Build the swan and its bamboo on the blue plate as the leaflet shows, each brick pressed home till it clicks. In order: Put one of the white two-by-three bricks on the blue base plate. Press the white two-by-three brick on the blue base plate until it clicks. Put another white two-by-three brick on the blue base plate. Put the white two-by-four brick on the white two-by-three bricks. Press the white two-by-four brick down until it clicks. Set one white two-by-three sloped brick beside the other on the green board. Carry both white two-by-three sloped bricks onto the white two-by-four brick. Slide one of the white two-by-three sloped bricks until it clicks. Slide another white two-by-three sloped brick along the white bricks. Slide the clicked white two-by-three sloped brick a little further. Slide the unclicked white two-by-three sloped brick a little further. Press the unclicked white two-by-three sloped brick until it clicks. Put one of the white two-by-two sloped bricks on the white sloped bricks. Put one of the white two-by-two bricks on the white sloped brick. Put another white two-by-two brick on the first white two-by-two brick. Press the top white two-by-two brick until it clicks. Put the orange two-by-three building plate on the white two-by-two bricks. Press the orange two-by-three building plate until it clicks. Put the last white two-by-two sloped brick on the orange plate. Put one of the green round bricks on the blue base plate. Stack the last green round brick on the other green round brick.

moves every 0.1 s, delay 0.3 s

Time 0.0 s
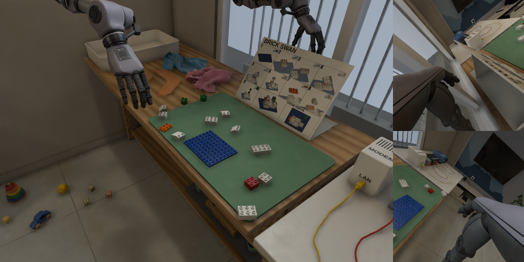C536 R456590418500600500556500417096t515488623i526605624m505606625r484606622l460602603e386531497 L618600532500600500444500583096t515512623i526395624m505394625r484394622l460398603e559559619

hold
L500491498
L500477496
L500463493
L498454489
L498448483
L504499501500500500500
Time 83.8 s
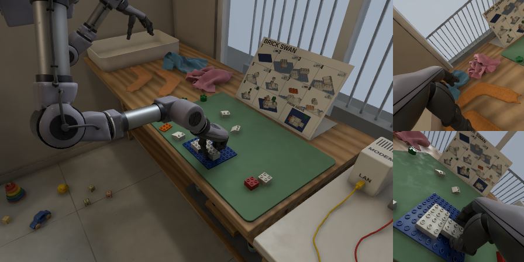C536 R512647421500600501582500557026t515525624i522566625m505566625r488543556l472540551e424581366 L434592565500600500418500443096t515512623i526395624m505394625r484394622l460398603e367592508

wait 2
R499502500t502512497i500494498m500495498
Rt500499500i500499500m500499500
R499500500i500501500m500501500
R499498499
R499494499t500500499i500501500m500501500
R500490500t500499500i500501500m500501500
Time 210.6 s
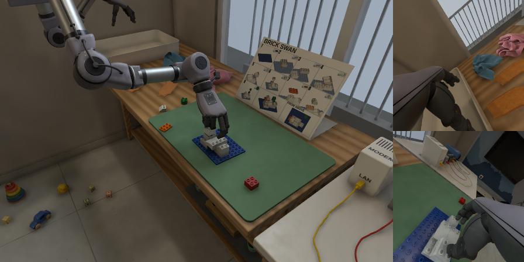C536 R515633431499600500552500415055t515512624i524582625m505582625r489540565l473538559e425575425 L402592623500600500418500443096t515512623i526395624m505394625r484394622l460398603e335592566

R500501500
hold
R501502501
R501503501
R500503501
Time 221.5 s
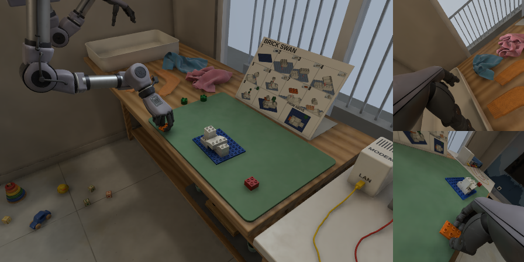C536 R467650462500600500579500439019t515527624i522562625m505561625r488541560l473539555e376586441 L402592623500600500418500443096t515512623i526395624m505394625r484394622l460398603e335592566

R500495500t501509498r500501499l500501498
hold
R500498500t501511498i500495499m500495498r500501498l500501498
Rt502512497i500495498m500494497r500501497l500501498
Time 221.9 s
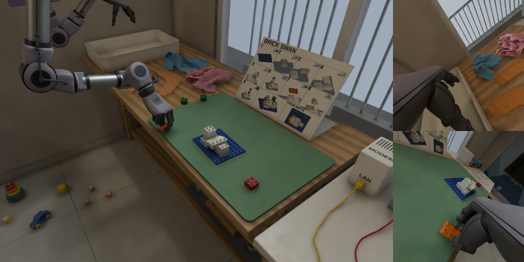C536 R467649462500600500579500438018t515528624i522561625m505561625r488541560l473539555e376585441 L402592623500600500418500443096t515512623i526395624m505394625r484394622l460398603e335592566

hold
Rt501509498i500496499m500495499
R500502500t500503499r500500499l500500499
R500500500i500498500
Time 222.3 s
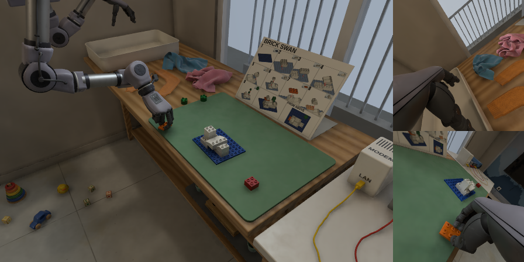C536 R467648462500600500579500439005t516537622i521557624m505557623r488543557l472540552e376585441 L402592623500600500418500443096t515512623i526395624m505394625r484394622l460398603e335592566

Rt500502500i500497500m500498500
Rt500502500
Rt500503500m500498500
Rt500503499i500497499m500497499
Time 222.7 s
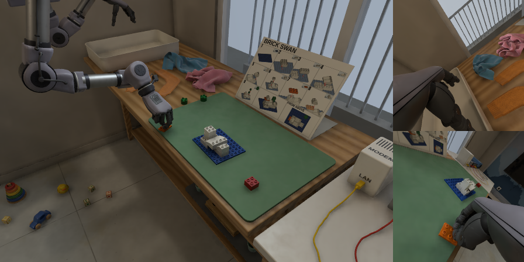C536 R467648462500600500579500439000t516541621i521554623m505554623r488543556l472540551e376585441 L402592623500600500418500443096t515512623i526395624m505394625r484394622l460398603e335592566

Rt499494503i500502501m500502502r500497510l501497509
Rt499497503i500499501m500499502
hold
Rt500495501i500505501m500507501
Rt500492500i501510500m500512500
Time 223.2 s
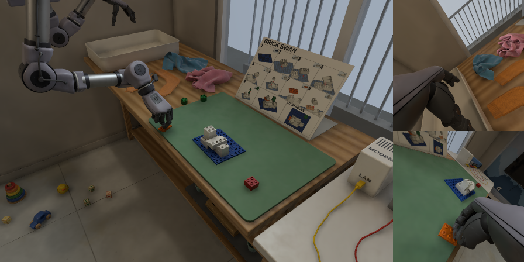C536 R467648462500600500579500439000t515540623i521554624m505552624r489540561l473538555e376585441 L402592623500600500418500443096t515512623i526395624m505394625r484394622l460398603e335592566

Rt500489500i501513500m500514500
Rt500488500i501512500m500513500
Rt500488500i501512500m500512500
Rt500489500i501511500m500511500
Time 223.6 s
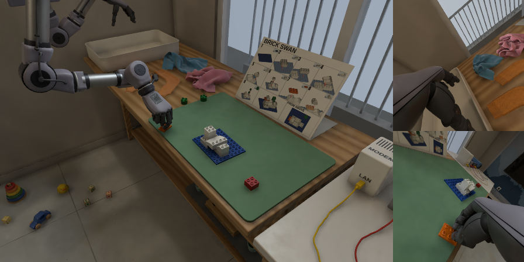C536 R467648462500600500579500439012t515533624i522560625m505560625r489540566l473537560e376585441 L402592623500600500418500443096t515512623i526395624m505394625r484394622l460398603e335592566

Ri501507500
hold
hold
hold
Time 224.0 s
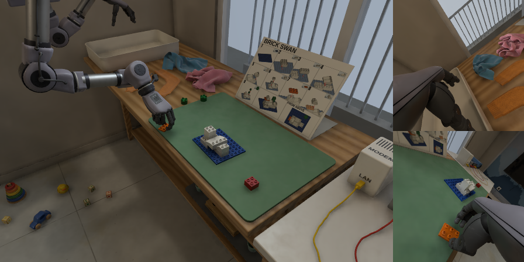C536 R467648462500600500579500439040t515520624i523575625m505575625r489540566l473537560e376585441 L402592623500600500418500443096t515512623i526395624m505394625r484394622l460398603e335592566

hold
R500499500
R500497500
R500494500
R500493500
R500492500
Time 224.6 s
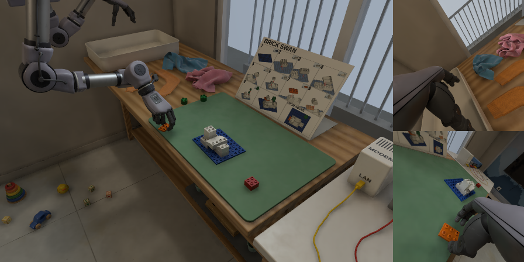C536 R467648462500600500579500439044t515517624i523576625m505577625r489540566l473537560e375585441 L402592623500600500418500443096t515512623i526395624m505394625r484394622l460398603e335592566

R500493500
hold
hold
hold
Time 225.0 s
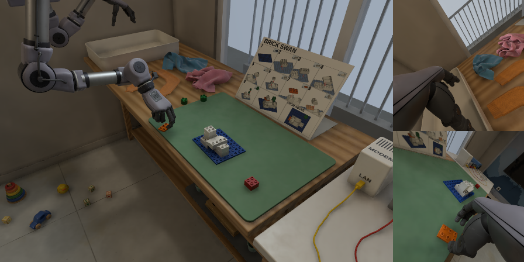C536 R467645462500600500579500439044t515517624i523576625m505577625r489540566l473537560e375585440 L402592623500600500418500443096t515512623i526395624m505394625r484394622l460398603e335592566

Rt500498500i500503501m500498499
Rt500491501i501511502m500485492
Rt500481501i502520501m500474477
Rt500475499i502523499m500471459
Rt501479497i502518497m500482458
Ri501509498m500494474
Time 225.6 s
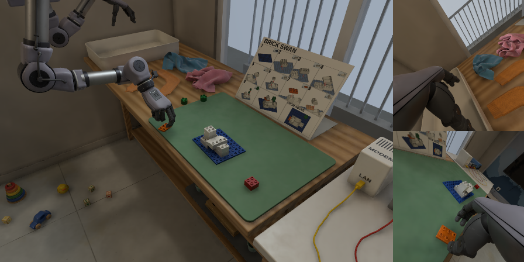C536 R467644462500600500579500439048t515513625i524583627m505568620r489540566l473537560e375585440 L402592623500600500418500443096t515512623i526395624m505394625r484394622l460398603e335592566

Rm500499490
Rm500500497
hold
hold
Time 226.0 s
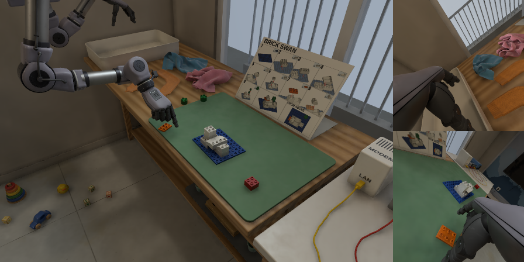C536 R467644462500600500579500439069t515489623i526603625m505544576r489540566l473537560e375585440 L402592623500600500418500443096t515512623i526395624m505394625r484394622l460398603e335592566

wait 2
Rt500508502i500498501
Rt499512502i499495501
Rt499514502i499492501
Rt500513496i499491500
Rt500511492i499490500
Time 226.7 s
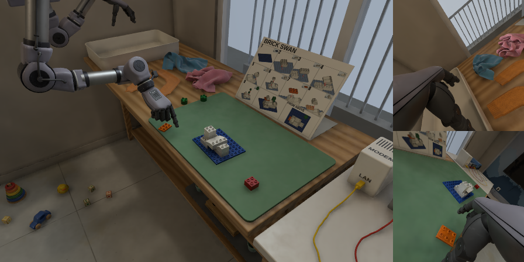C536 R467644462500600500579500439067t516491624i526603625m505544574r489540566l473537560e375585440 L402592623500600500418500443096t515512623i526395624m505394625r484394622l460398603e335592566

Rt500510488i499490495
Rt500509487i499489490
Rt500504493i499490486
Rt500504495i499491488
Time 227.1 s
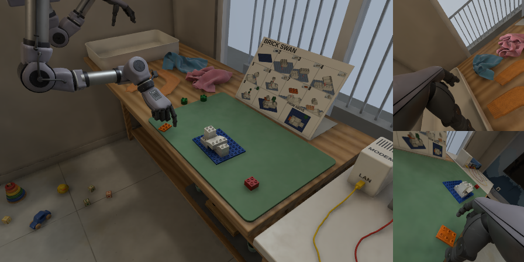C536 R467644462500600500579500439044t515509619i525591626m505544574r489540566l473537560e375585440 L402592623500600500418500443096t515512623i526395624m505394625r484394622l460398603e335592566

Rt500503498i500497493
Rt500500499i500501500
Rt501504499i500496499m500499499r500500499l500501499
Rt500501500i500498500m500499500r500501500l500501500
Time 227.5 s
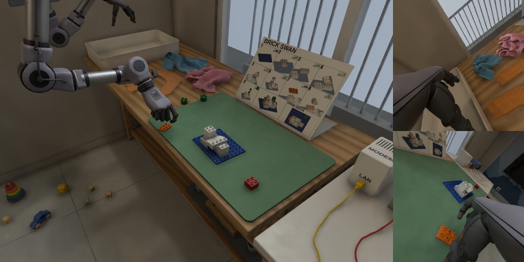C536 R467644462500600500579500439030t515516609i524577611m505544574r489540566l473537560e375585440 L402592623500600500418500443096t515512623i526395624m505394625r484394622l460398603e335592566

Rt500501500
Rm500500501r500500501
hold
hold
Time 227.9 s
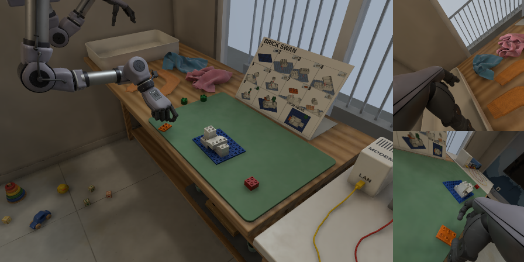C536 R467644462500600500579500439026t516518609i523575610m505543574r489540566l473538560e375585440 L402592623500600500418500443096t515512623i526395624m505394625r484394622l460398603e335592566

R499504500500503500500
R499509501500505500500
R499514501500507500500
R498516501500508500500
R499515501
R499512501
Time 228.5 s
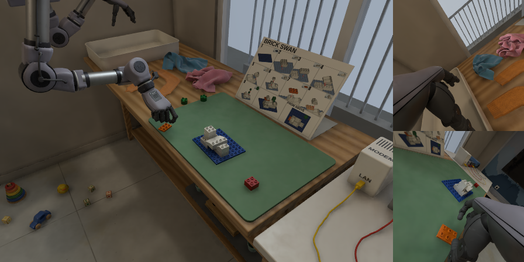C536 R467647462500600500576500435027t515518609i524575610m505543574r489540566l473538560e376586443 L402592623500600500418500443096t515512623i526395624m505394625r484394622l460398603e335592566

R499507500
hold
hold
hold
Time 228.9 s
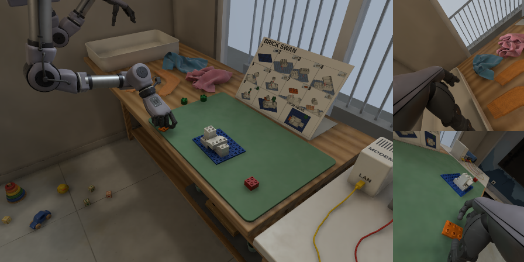C536 R466653462500600500572500430027t515518609i524575610m505543574r489540566l473538560e376587445 L402592623500600500418500443096t515512623i526395624m505394625r484394622l460398603e335592566

R501500499
R501502499
R501503500
R500503500
R500503500
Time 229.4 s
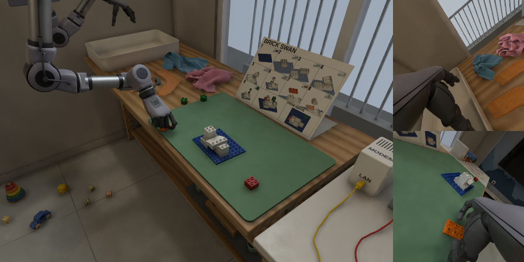C536 R467653462500600500572500430027t515518609i524575610m505543574r489540566l473538560e377587445 L402592623500600500418500443096t515512623i526395624m505394625r484394622l460398603e335592566

R500503499
R500502500
R500501500
R500501500
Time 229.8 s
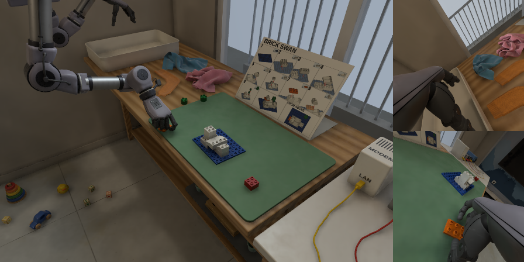C536 R467655462500600500572500430027t515518609i524575610m505543574r489540566l473538560e377587445 L402592623500600500418500443096t515512623i526395624m505394625r484394622l460398603e335592566

R500502500
hold
R500502500
hold
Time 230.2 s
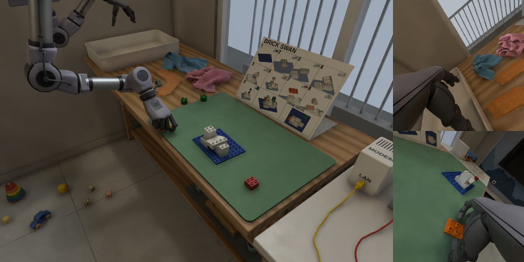C536 R467655462500600500572500430027t515518609i523575610m505543574r489540566l473538560e377587445 L402592623500600500418500443096t515512623i526395624m505394625r484394622l460398603e335592566

R500500500
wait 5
Rt500503500i500499500
Rt500506500i500495500
Rt500506500
Ri500495500
Ri500495500
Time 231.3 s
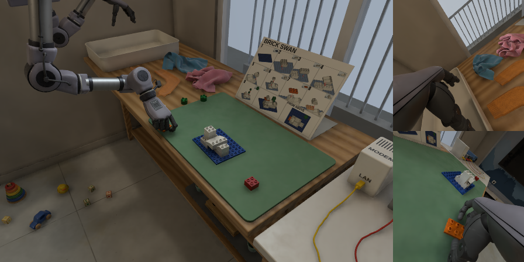C536 R467655462500600500572500430025t515519609i523575610m505543574r489540566l473538560e377587445 L402592623500600500418500443096t515512623i526395624m505394625r484394622l460398603e335592566

Rt500501500i500495500
Rt500501500i500495500
Rt500498500i500499500
R499501501t500501499i500498499m500500498r500500498l500500499
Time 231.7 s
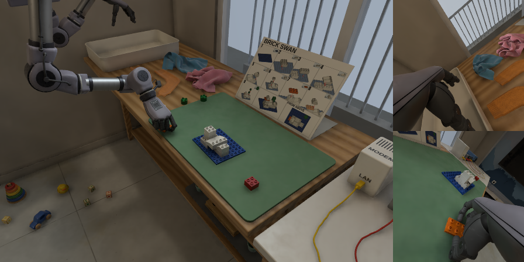C536 R467655462500600500572500430017t516524609i523568610m505543574r489540566l473538560e377587445 L402592623500600500418500443096t515512623i526395624m505394625r484394622l460398603e335592566

Rt501503498i500497498m500500497r500500497l500500497
Rt501504499i500496499m500500497
R500501500t500504499m500500497r500500497
Ri500496499m500500497r500500497l500500498
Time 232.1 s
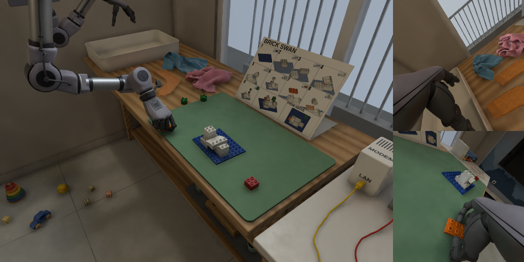C536 R467655462500600500572500430016t516524608i523566609m505543573r489540565l473538559e377587445 L402592623500600500418500443096t515512623i526395624m505394625r484394622l460398603e335592566

Ri500496499m500500497l500500498
Rm500500497r500500497l500500498
Rm500500497l500500498
hold
Rm500501498r500501498l500501498
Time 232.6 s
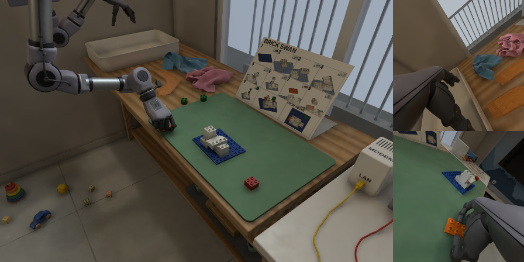C536 R467655462500600500572500430015t515525608i523566609m505543569r489540561l473538555e377587445 L402592623500600500418500443096t515512623i526395624m505394625r484394622l460398603e335592566

hold
hold
Rm500500499r500502499l500501499
hold
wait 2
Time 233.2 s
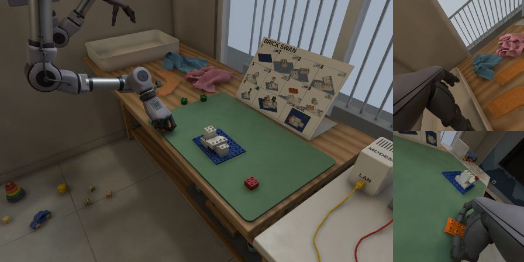C536 R467655462500600500572500430015t515525608i523566609m505544565r488543557l472540552e377587445 L402592623500600500418500443096t515512623i526395624m505394625r484394622l460398603e335592566

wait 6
R500499500
R500497500
R500495500
R500493500
hold
hold
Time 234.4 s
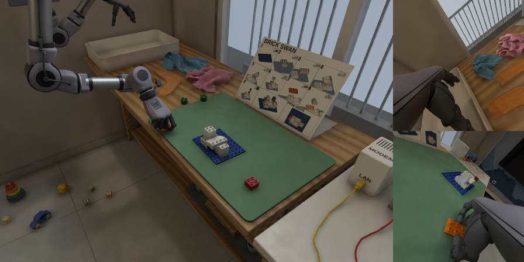C536 R467654462500600500572500430015t515525608i523566610m505544565r488543557l472540552e377587445 L402592623500600500418500443096t515512623i526395624m505394625r484394622l460398603e335592566

hold
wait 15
R505497500500498500500
R510495500500495499500t501502500i499495498
R516492499500492499500
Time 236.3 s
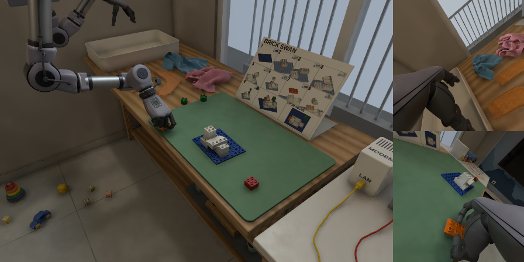C536 R467653462500600500572500430015t515525608i523566610m505544565r488543557l472540552e377587445 L402592623500600500418500443096t515512623i526395624m505394625r484394622l460398603e335592566

R520491499500489500500
R523490498501486500500
R524489497501485500500
R521488496500485500500
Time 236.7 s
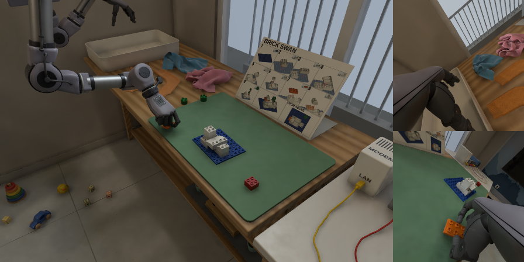C536 R473650462500600500579500439015t515524609i523565609m505544565r488543557l472540552e381587441 L402592623500600500418500443096t515512623i526395624m505394625r484394622l460398603e335592566

R520487495500485500500
R519486494500485500500
R518486494500485500500
R517486494500485499500
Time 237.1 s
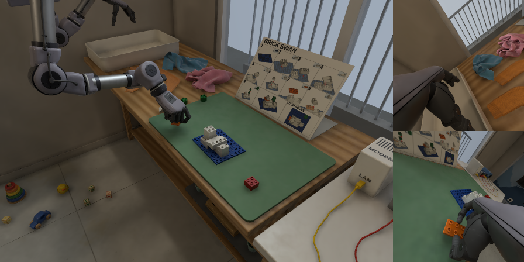C536 R482645460500600500591500458015t516524609i523565609m505544565r488543557l472540552e388584432 L402592623500600500418500443096t515512623i526395624m505394625r484394622l460398603e335592566

R516487494500485499500
R516487492500485500500
R517488492500485500500
R517490490500485500500
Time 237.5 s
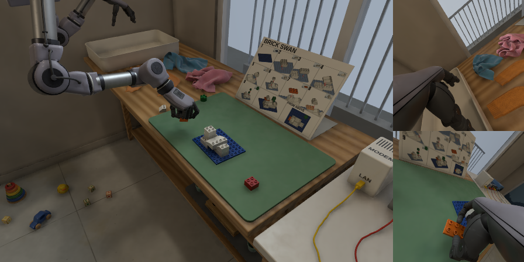C536 R490639458501600500598499480015t516524609i523565609m505544565r488543557l472540552e396578420 L402592623500600500418500443096t515512623i526395624m505394625r484394622l460398603e335592566

R516493489500485500500
R517496488501485500500
R518498486501486500500
R519499483501487499500
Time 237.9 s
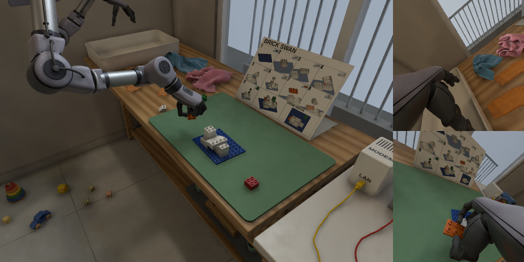C536 R497635454500600500600500502015t516524609i523565609m505544565r488543557l472540552e405569408 L402592623500600500418500443096t515512623i526395624m505394625r484394622l460398603e335592566

R520500481501487499500
R519500480501488499500
R518500481501489499500t501504498i500497498
R514501485500492499500t501506498i500496498
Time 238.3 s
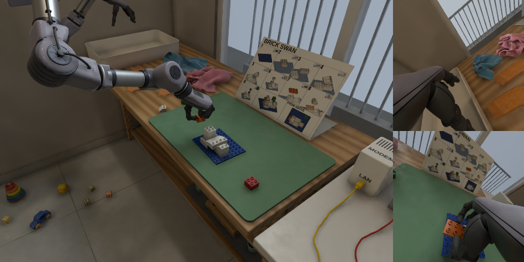C536 R505635447501600501597499523015t516524609i522565609m505544565r488543557l472540552e415558401 L402592623500600500418500443096t515512623i526395624m505394625r484394622l460398603e335592566

R511501489500494499500
R506500494
hold
hold
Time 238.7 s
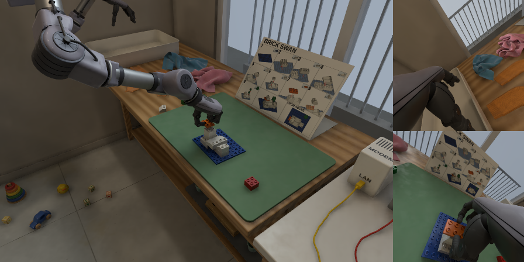C536 R511635440502600502593497536015t516525609i523565609m505544565r488543557l472540552e421553399 L402592623500600500418500443096t515512623i526395624m505394625r484394622l460398603e335592566

hold
hold
R500500500501500501500
R500501500502499503500
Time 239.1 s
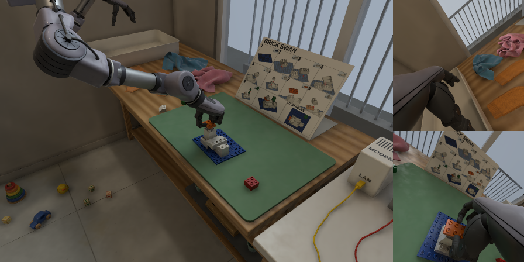C536 R512635439502600502593497536015t516525609i523565609m505544565r488543557l472540552e421552398 L402592623500600500418500443096t515512623i526395624m505394625r484394622l460398603e335592566

R500501500502499504500
R500502500503499505500
R500502501503499506500
R501502501503499505500
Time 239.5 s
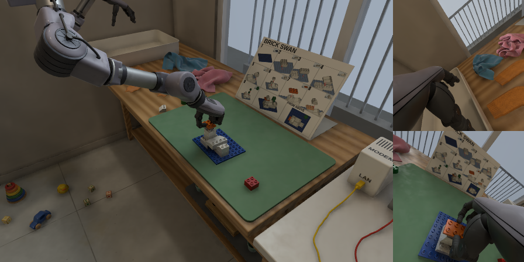C536 R511635439499600504593500537015t516525609i523565609m505544565r488543557l472540552e422552398 L402592623500600500418500443096t515512623i526395624m505394625r484394622l460398603e335592566

R501501500503499504500t500505499i500495499
R500501500502499504500
hold
hold
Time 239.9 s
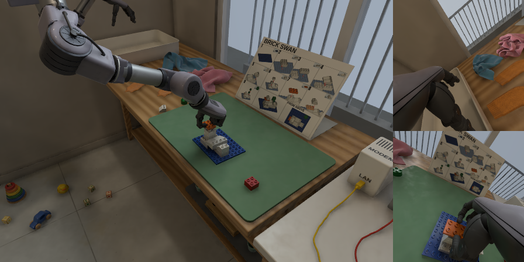C536 R511636440491599509592505538015t516525609i523565609m505544565r488543557l472540552e425551399 L402592623500600500418500443096t515512623i526395624m505394625r484394622l460398603e335592566

hold
Rt501503499i500497499
Rt500502499
Rt500500501i500499502m500499510r500497509l501498508
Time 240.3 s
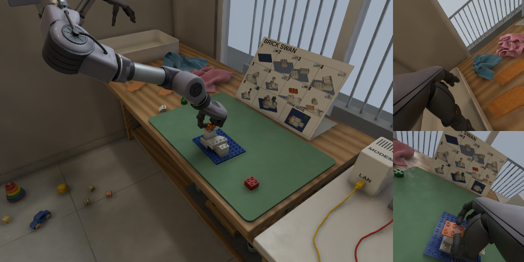C536 R511636440489599509592506539008t516529608i522560608m505544565r488543557l472540552e426551399 L402592623500600500418500443096t515512623i526395624m505394625r484394622l460398603e335592566

Rt500498501i500497502
Ri500497501
Rt500498500i500495500
Ri500495500
Ri500495500
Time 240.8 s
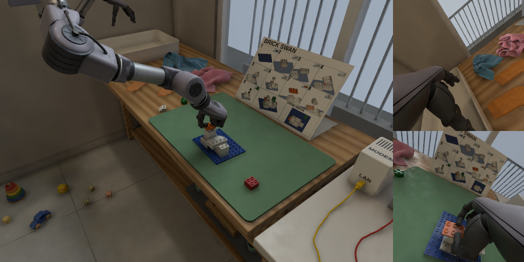C536 R511636440489599509592506539006t516530608i522558610m505543573r489540565l473538559e426551399 L402592623500600500418500443096t515512623i526395624m505394625r484394622l460398603e335592566

Rt500503500i500500499
Rt500506499i500498498m500500498r500500499l500500499
Rt500508498i500498498m500500497r500500497l500500497
Ri500497499m500500497
